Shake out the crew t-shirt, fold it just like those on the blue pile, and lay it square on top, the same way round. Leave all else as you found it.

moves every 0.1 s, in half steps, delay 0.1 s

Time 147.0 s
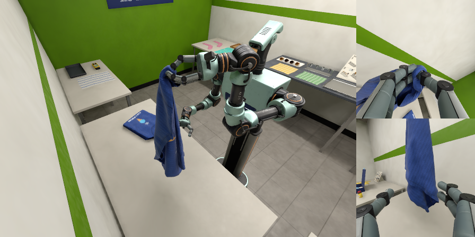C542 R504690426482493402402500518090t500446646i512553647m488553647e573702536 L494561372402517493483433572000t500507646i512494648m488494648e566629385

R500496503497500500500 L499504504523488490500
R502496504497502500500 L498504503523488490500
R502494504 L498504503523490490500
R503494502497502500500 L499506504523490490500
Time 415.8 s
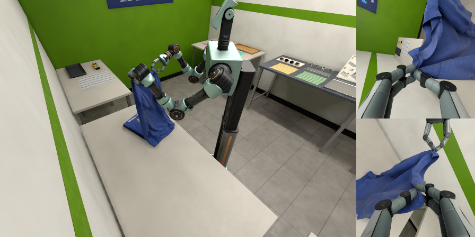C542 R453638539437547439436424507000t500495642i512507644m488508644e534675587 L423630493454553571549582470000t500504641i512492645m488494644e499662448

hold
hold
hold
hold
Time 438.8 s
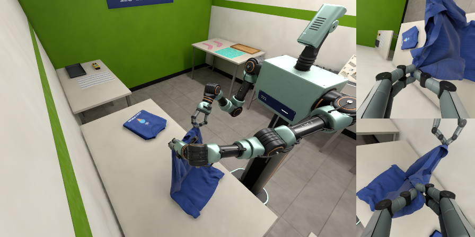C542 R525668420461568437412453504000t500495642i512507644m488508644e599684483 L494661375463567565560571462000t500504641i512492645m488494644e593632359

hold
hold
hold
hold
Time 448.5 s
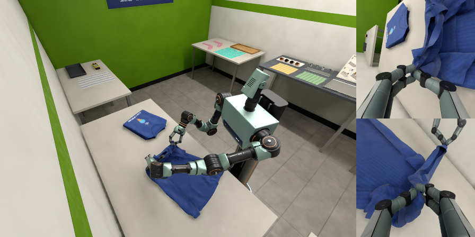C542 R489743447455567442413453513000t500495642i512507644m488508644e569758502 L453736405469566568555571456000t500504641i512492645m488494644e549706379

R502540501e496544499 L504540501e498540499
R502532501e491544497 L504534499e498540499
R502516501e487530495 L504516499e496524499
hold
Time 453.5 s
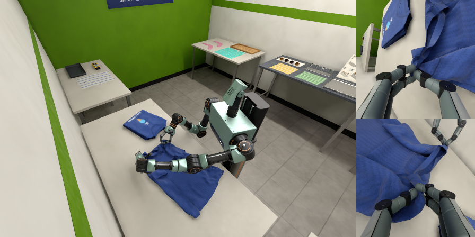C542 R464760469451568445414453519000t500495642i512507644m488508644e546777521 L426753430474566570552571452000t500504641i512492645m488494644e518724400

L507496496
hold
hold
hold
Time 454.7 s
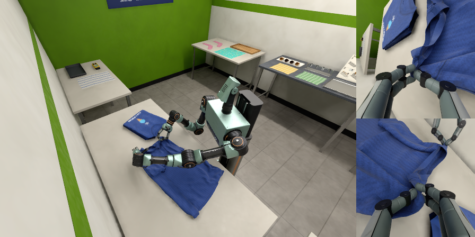C542 R462760474450567445414453519000t500495642i512507644m488508644e544777523 L423754435475566570552571452000t500504641i512492645m488494644e516725403

R497504497499506489500 L501508496490492497500
R489510495496514478500 L498520493483486493500
R485514494495518474500 L495526495480482490500
R485516496495518472500 L493528494478482490500
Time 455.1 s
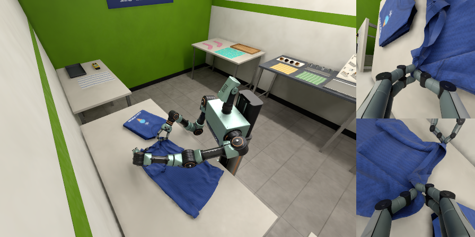C542 R460762473454571447411461525000t500495642i512507644m488508644e541776520 L422757434473572564557565450000t500504641i512492645m488494644e517726405

R487516494495516472500 L494528492477482492500
R487514494497516474500 L496526493477482492500
R485514494495518474500 L495526495477482492500
R485516494495518472500 L493528494477482492500
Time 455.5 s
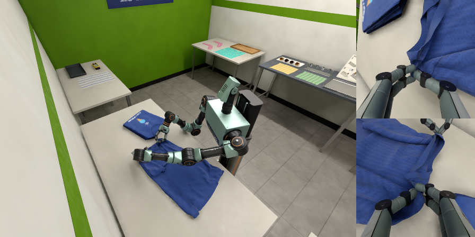C542 R457765473461577449409478535000t500495642i512507644m488508644e536774518 L421762432471581550566555449000t500504641i512492645m488494644e517726408

R485516496495516472500 L494528492477482492500
R487514496497516474500 L496526493477482492500
R488508499498510485500 L497516495487488494500
hold
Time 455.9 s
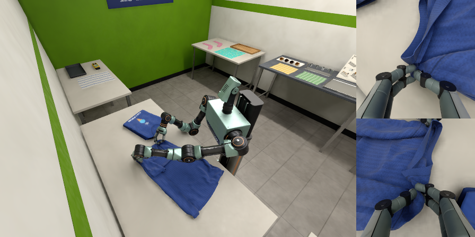C542 R456769472471582451412496547000t500495642i512507644m488508644e531772517 L420768431470590533575543450000t500504641i512492645m488494644e516723412

L493508494
hold
L494506498498500499500
hold
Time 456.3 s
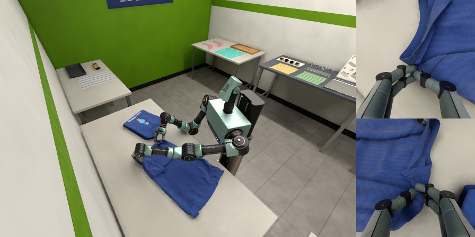C542 R455769472472582451412499548000t500495642i512507644m488508644e530772517 L420768431470591530577541451000t500504641i512492645m488494644e515721412

hold
hold
R486496498t500518490i500484493m500484493 L487504501t500483490i500517492m500515493
R481494501t500506496i500494497m500494497 L482502503t500494497i500507496m500506497
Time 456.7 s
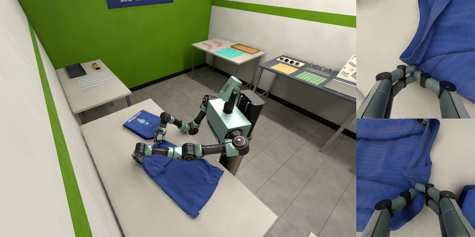C542 R455769472472582451412499548000t500495642i512507644m488508644e529772517 L420768431470591529577541451000t500504641i512492645m488494644e515720412

R476490504t500490502i500507501m500507501 L480500505t500511503i500493501m500492502
R490508497t500485504i500512502m500511502 L492512498t500516504i500489502m500487502
Rt500483504i500514502m500512502 Lt500518504i500488502m500486502
R492512498t500490503i500509502m500508502 Lt500510502i500492501m500491501
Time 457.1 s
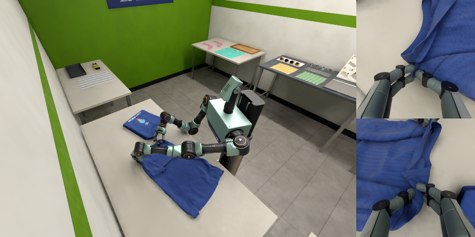C542 R455768472471582451412498548006t500488643i512511645m488513645e529771517 L419767431470591530577541451006t500511643i512488645m488488645e514717412

Rt500497501i500503501m500503501 Lt500505501i500497500m500497500
hold
R493502496m500499500
R492508498501500498500 Lt500497499i500502499m500502499
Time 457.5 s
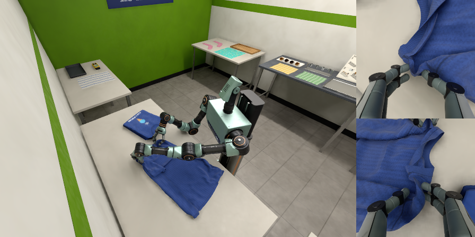C542 R455769472472582451412498548023t500479646i512519647m488520647e529771518 L420768431470591529577541451024t500521645i512481646m488480646e515720412

R492504498 Lt500493498i500505499m500505499
Lt500490497i500507498m500507498
hold
Lt500494498i500505499m500505499
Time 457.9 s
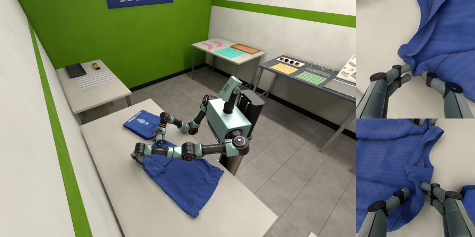C542 R455769472472582451412499548022t500479646i512519647m488519647e529771518 L419768431470591529577541451014t500515644i512484645m488484645e515720412

R492506498 Li500504499
Lm500503500
Lt500498500i500503500
Li500501500
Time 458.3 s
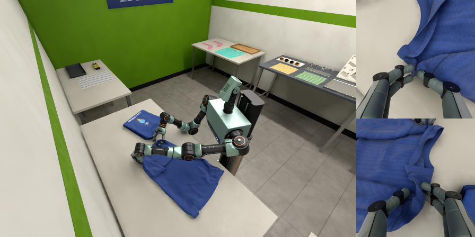C542 R455770472472583451412499548022t500479646i512519647m488519647e529771518 L419768431470591529577541451004t500510642i512489644m488489644e515720412

L492508498
Li500502500m500501500
hold
Lt500499500m500502500
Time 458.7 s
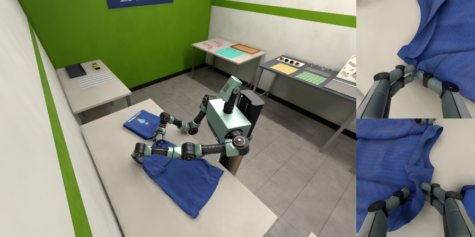C542 R454770472472583451412499548022t500479646i512519647m488519647e529771518 L419768431470591529577541451001t500509642i512491645m488490644e515720412

R494504500
R499502504 Lt500498500
R504500507 Li500502500
R509498511 Lm500502500
R511498511 Lt500498500
R487512501 Li500503499
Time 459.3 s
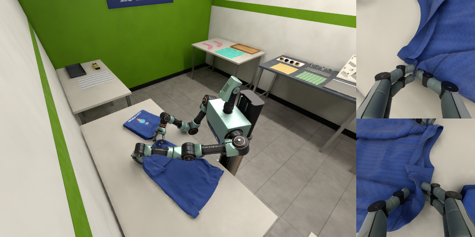C542 R455769472472582450412499548022t500479646i512519647m488519647e529772518 L419769430470591530577541451000t500508643i512491645m488491645e515720412

R496494499498500501500
L498502501
hold
hold
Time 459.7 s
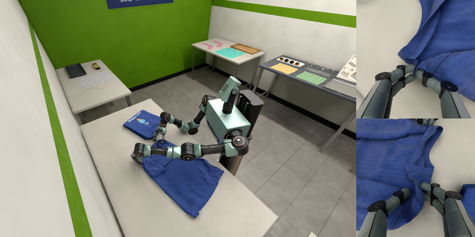C542 R455769473472582450412499548022t500479646i512519647m488519647e530772518 L419769431471591529577541451000t500508643i512491645m488491645e515720412

hold
hold
Lt500500501i500501500m500501500
Lt500501501m500499501
Lt500502501i500500501
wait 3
B499500501
B492497501
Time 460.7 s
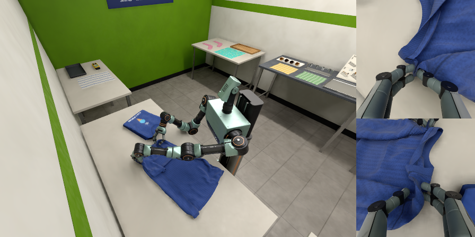C542 R455769473472582450412499548022t500479646i512519647m488519647e530772519 L418769431471591529577541451003t500510644i512491646m488490646e515720412

Lt500501501 B484494500
B481492499
L511492505
hold
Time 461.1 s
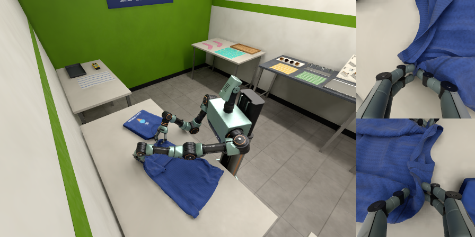C542 R460769476472582450412499548022t500479646i512519647m488519647e534772521 L423769434471591530577541451003t500510645i512491646m488490646e519720415

hold
hold
hold
hold
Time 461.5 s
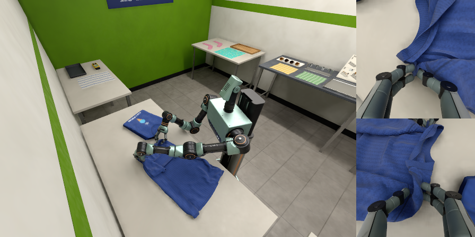C542 R459769476472582450412499548022t500479646i512519647m488519647e535772522 L422770434471591530577541451003t500510645i512491646m488490646e520720416

hold
hold
hold
hold
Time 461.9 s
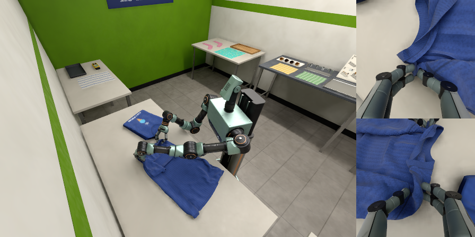C542 R459769476472582450412499548022t500479646i512519647m488519647e535772522 L423769434471591530577541451003t500511645i512491646m488490646e520720416

hold
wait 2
L504496499i500499500m500499500
L504494499t500502500i500498500m500498500
L504492499t500508500i500492500m500492500
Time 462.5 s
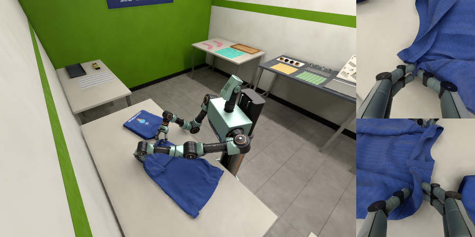C542 R459769476472582450412499548022t500479646i512519647m488519647e535772522 L423769434471591530577541451004t500511645i512490646m488490646e520720416

L504492501t500505500i500496500m500496500
L504492501t500510500i500490500m500490500
L504494501t500504500i500496500m500496500
L504494499t500509500i500490500m500491500
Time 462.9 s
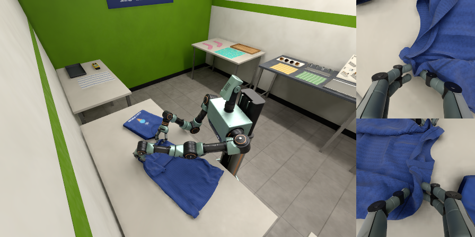C542 R459769476472582450412499548022t500479646i512519647m488519647e535772522 L423768435471591529577541451021t500520645i512482646m488481646e520720416

L504492499t500504500i500496500m500496500
L504492499t500509500i500491500m500492500
L504492499t500506500i500494500
hold
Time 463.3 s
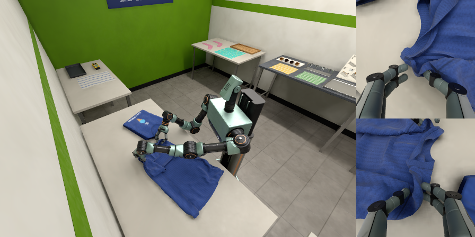C542 R459769476472582450412499548022t500479646i512519647m488519647e535772522 L423767434471591530577541451036t500527645i512474647m488474646e520720416

hold
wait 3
R502496501 L504496499
R502488501e498490499 L504490499e499486498
R502478499e498480499 L504480499e499474498
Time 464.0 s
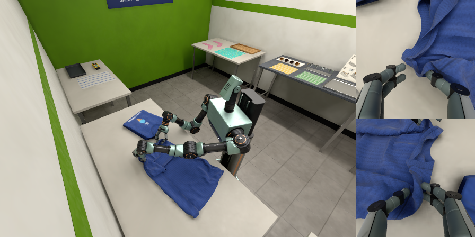C542 R459769476472582450412499548022t500479646i512519647m488519647e535772522 L423767434471591530577541451039t500529645i512472647m488472646e520720416

R502468499e501468498 L504468499e499462498
R502460499e500460500 L504458499e499456498
R502450501e496454499 L504450499e498450499
R502444501e492452498 L504442501e498448499
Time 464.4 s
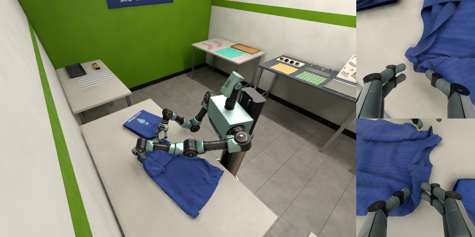C542 R460761476472582450412499548022t500479646i512519647m488519647e535764522 L423759434471591530577541451040t500529645i512472647m488472646e520712416

R502444501e492452498 L504442501e498448499
R502452499e496454499 L504450501e498450499
R502456499e498456499 L504456499e499452498
R502454499e498456499 L504456499e499452498
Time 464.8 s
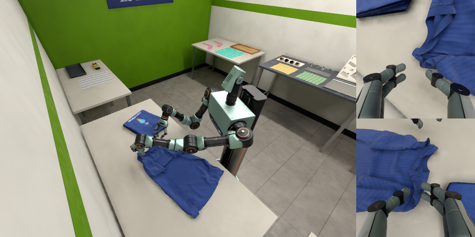C542 R460751476472582450412499548022t500479646i512519647m488519647e534757522 L423749435471591529577541451040t500529645i512472647m488472646e520705416

R502452501e496454499 L504452499e499450498
R502456501e498456499 L504456499e499452498
R502458501e500456500 L504456499e499452498
R502456499e498456499 L504456499e499452498
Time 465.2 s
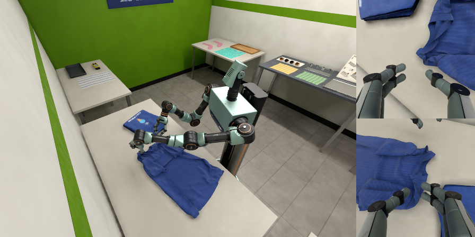C542 R460741476472582450412499548022t500479646i512519647m488519647e534746522 L423739434471591530577541451040t500529645i512472647m488472646e520694416

R502456499e498456499 L504456499e499452498
R502452499e496454499 L504452499e499450498
R502456501e498454499 L504454499e499450498
R502454501e498456499 L504454499e499452498
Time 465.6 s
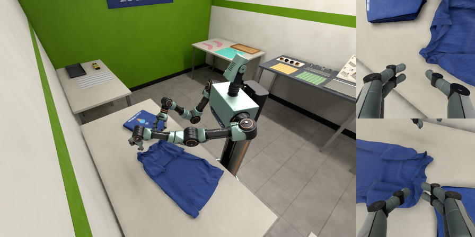C542 R460734476472582450412499548022t500479646i512519647m488519647e534739522 L423731434471591530577541451040t500529645i512472647m488472646e520687416

R502454501e498456499 L504454499e499450498
R502454499e497456497 L506454500e499452498
R502454499e499456498 L506454500e498450499
R502456499e498456499 L506456502e498450499
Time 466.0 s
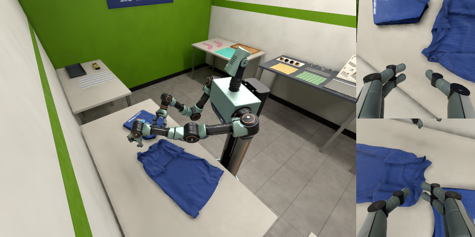C542 R459723476472582450412499548022t500479646i512519647m488519647e534728522 L423721434471591530577541451040t500529645i512472647m488472646e520676416

R502456501e498456499 L504456501e499450498
R502454501e498456499 L504454499e499450498
R502456501e498456499 L504454499e499450498
R502456499e500456500 L504456499e499450498
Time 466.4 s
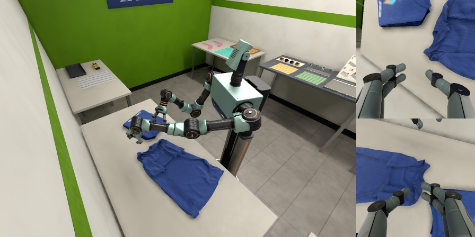C542 R459716476472582450412499548022t500479646i512519647m488519647e534721522 L423714435471591530577541451040t500529645i512472647m488472646e520669416

R502462499e504456499 L504462499e499450498
R504474499e506464500 L506474500e499460498
R502484499e502478501 L506482500e499474498
L504492499
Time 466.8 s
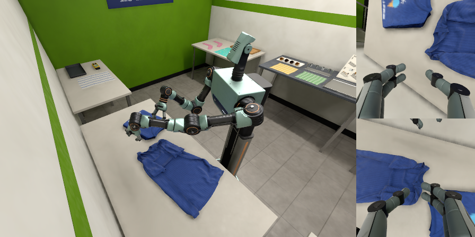C542 R460709476472582450412499548022t500479646i512519647m488519647e535712522 L423707435471591530577541451040t500529645i512472647m488472646e520660416

R502496501
hold
hold
hold
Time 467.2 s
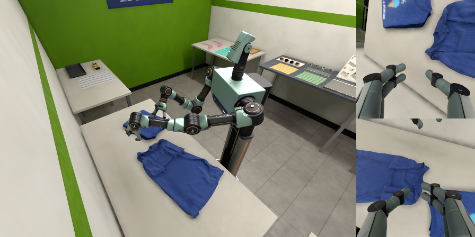C542 R459709476472582450412499548022t500479646i512519647m488519647e535712522 L423707434471591530577541451040t500529645i512472647m488472646e520660416

B499500503
B496500513
B491501529
B486501546
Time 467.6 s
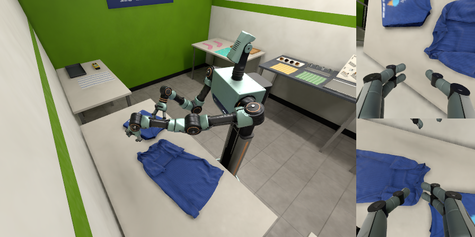C542 R460709472474582449411499545022t500479646i512519647m488519647e535712520 L425707429470591528579540454040t500529645i512472647m488472646e523660414

B482502560
B480502569
B479502573
B480501570
